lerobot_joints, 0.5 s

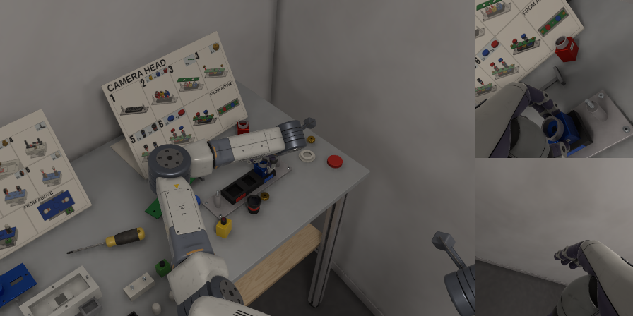R joints 117 13 -83 93 -100 96 -101, 519 42 274, 0 0 -100, 100 0 0, 96, tips 15 -12 123, 21 106 124, 4 106 125, -13 107 122, -28 104 102. L joints 42 96 -47 89 60 -98 109, 352 713 53, 1 0 -100, 43 -90 1, 30, tips 16 -24 124, 24 -69 125, 7 -69 125, -10 -43 56, -22 -42 51. Torso joints 606. Base. Camera -17 -206 1097, 21 67 -72, 95 -30 0
{"right_j1.pos": 116.8, "right_j2.pos": 13.1, "right_j3.pos": -82.7, "right_j4.pos": 93.4, "right_j5.pos": -99.6, "right_j6.pos": 95.5, "right_j7.pos": -100.7, "right_grip.pos": 100, "right_thumb_x.pos": 15.0, "right_thumb_y.pos": -11.9, "right_thumb_z.pos": 123.1, "right_index_x.pos": 21.1, "right_index_y.pos": 105.6, "right_index_z.pos": 124.2, "right_middle_x.pos": 4.0, "right_middle_y.pos": 106.2, "right_middle_z.pos": 125.3, "right_ring_x.pos": -12.5, "right_ring_y.pos": 106.7, "right_ring_z.pos": 121.6, "right_little_x.pos": -28.1, "right_little_y.pos": 104.4, "right_little_z.pos": 102.2, "left_j1.pos": 42.0, "left_j2.pos": 96.2, "left_j3.pos": -46.7, "left_j4.pos": 89.5, "left_j5.pos": 60.0, "left_j6.pos": -97.9, "left_j7.pos": 109.4, "left_grip.pos": 31, "left_thumb_x.pos": 15.7, "left_thumb_y.pos": -23.9, "left_thumb_z.pos": 124.4, "left_index_x.pos": 23.8, "left_index_y.pos": -68.8, "left_index_z.pos": 125.3, "left_middle_x.pos": 7.2, "left_middle_y.pos": -68.9, "left_middle_z.pos": 125.0, "left_ring_x.pos": -10.0, "left_ring_y.pos": -43.1, "left_ring_z.pos": 55.9, "left_little_x.pos": -21.8, "left_little_y.pos": -41.7, "left_little_z.pos": 50.5, "t1.pos": 606.2, "forward.pos": 0.0, "left.pos": 0.0, "turn_left.pos": 0.0}

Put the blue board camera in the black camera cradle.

{"right_j1.pos": 116.8, "right_j2.pos": 13.1, "right_j3.pos": -82.7, "right_j4.pos": 93.5, "right_j5.pos": -99.6, "right_j6.pos": 95.5, "right_j7.pos": -100.7, "right_grip.pos": 100, "right_thumb_x.pos": 14.9, "right_thumb_y.pos": -11.9, "right_thumb_z.pos": 123.1, "right_index_x.pos": 21.1, "right_index_y.pos": 105.6, "right_index_z.pos": 124.3, "right_middle_x.pos": 3.9, "right_middle_y.pos": 106.2, "right_middle_z.pos": 125.3, "right_ring_x.pos": -12.6, "right_ring_y.pos": 106.7, "right_ring_z.pos": 121.6, "right_little_x.pos": -28.1, "right_little_y.pos": 104.4, "right_little_z.pos": 102.2, "left_j1.pos": 41.8, "left_j2.pos": 96.2, "left_j3.pos": -46.9, "left_j4.pos": 89.6, "left_j5.pos": 60.1, "left_j6.pos": -97.7, "left_j7.pos": 109.7, "left_grip.pos": 17, "left_thumb_x.pos": 14.7, "left_thumb_y.pos": -23.9, "left_thumb_z.pos": 124.4, "left_index_x.pos": 23.8, "left_index_y.pos": -67.8, "left_index_z.pos": 125.3, "left_middle_x.pos": 7.2, "left_middle_y.pos": -68.0, "left_middle_z.pos": 125.0, "left_ring_x.pos": -10.4, "left_ring_y.pos": -42.5, "left_ring_z.pos": 56.2, "left_little_x.pos": -21.4, "left_little_y.pos": -41.7, "left_little_z.pos": 50.5, "t1.pos": 606.2, "forward.pos": -0.1, "left.pos": -0.1, "turn_left.pos": 0.0}
